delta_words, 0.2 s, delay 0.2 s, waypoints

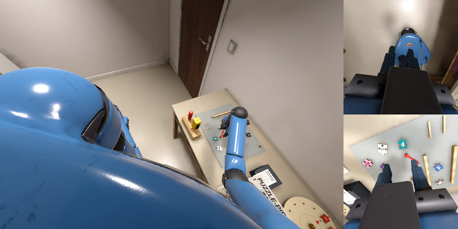R 347 763 331, 0 100 -1, -17 1 98, 44. L -306 743 336, 0 100 0, 99 0 15, 26. Base. Camera 930, 0 85 52, 100 0 0

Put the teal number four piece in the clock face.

R down 90 tipaway 0 L near 1 B500500500
